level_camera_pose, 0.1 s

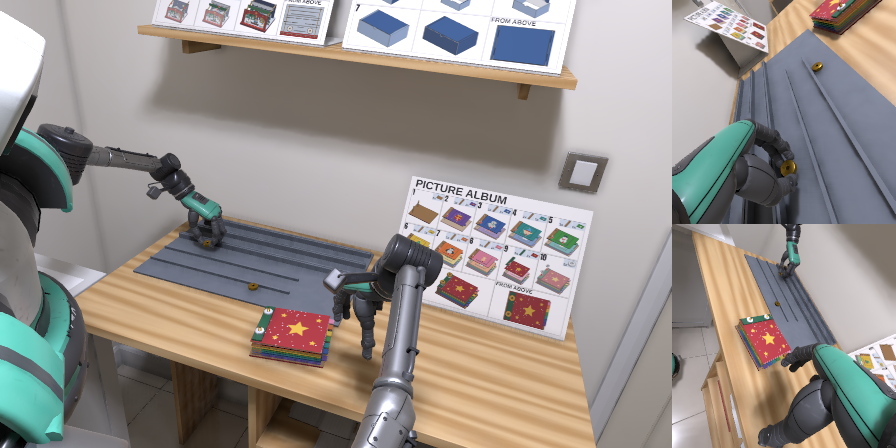R 70 511 614, 0 100 -2, -39 2 92, 86, tips 15 -4 124, 24 97 126, 6 97 125, -10 41 66, -21 39 60. L -300 643 1107, 2 100 1, -99 2 15, 15, tips 15 -32 124, 24 -63 125, 7 -62 124, -10 -41 57, -21 -40 52. Base. Camera 679, 3 45 89, 100 -8 0
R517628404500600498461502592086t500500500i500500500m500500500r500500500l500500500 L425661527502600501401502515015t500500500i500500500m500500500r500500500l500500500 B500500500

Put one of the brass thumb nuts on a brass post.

R517628404500600498461502592085l501500500 L425658527502600501401502515001t502485496i499508498m500506498l500499499
